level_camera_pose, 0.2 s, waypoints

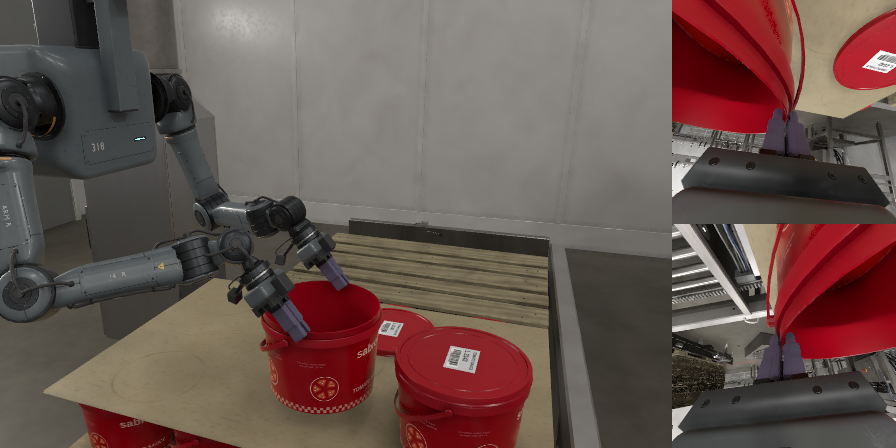R -73 493 898, 60 77 -20, 32 0 95, 8. L 10 492 1133, 61 77 -21, 32 1 95, 8. Base. Camera 1412, 0 29 96, 100 0 0
R482623475560577480532500595008 L502623533561577479532501595008 B500500500

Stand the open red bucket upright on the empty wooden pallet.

R482623475560577479533500595001 L503622534560577479533501594001 B508515506
